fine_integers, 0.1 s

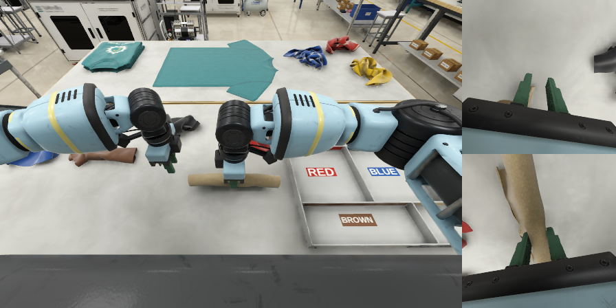R 420 -7 915, 0 0 -100, -100 1 0, 27. L 473 180 907, 0 0 -100, 100 1 0, 26. Base. Head 0 52. Camera 161 0 1361, 62 0 -79, 0 -100 0
41991,-704,91459,-22115,22269,-58,2750,47350,18014,90698,22103,22320,35,2618,0,0,0,3,9078

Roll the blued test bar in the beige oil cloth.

40492,-603,94259,-22112,22291,-66,1774,47313,18005,90683,22108,22318,35,2618,2,-5,-1,-9,9071
